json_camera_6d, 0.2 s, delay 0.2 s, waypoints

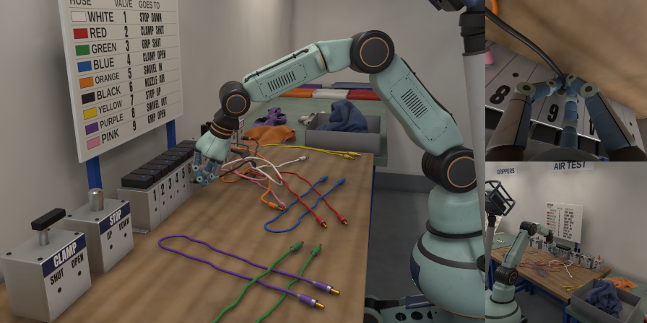R -116 53 1197, -38 83 40, -31 29 -91, 13, tips 0 -15 146, 10 -11 146, 13 3 141. Base. Camera 461, -1 -95 -30
{"arm": {"position": [-0.116, 0.053, 1.197], "rotation": [0.873, 0.466, -0.144, -0.306, 0.292, -0.906], "gripper": 0.013, "thumb": [0.000, -0.015, 0.146], "index": [0.010, -0.011, 0.146], "middle": [0.013, 0.003, 0.141]}, "base": [0.000, 0.000, 0.000]}

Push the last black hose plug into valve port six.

{"arm": {"position": [-0.114, 0.054, 1.193], "rotation": [0.871, 0.475, -0.130, -0.294, 0.290, -0.911], "gripper": 0.041, "thumb": [0.000, 0.012, 0.128], "index": [-0.033, -0.019, 0.112], "middle": [0.032, -0.018, 0.116]}, "base": [0.000, 0.000, 0.000]}
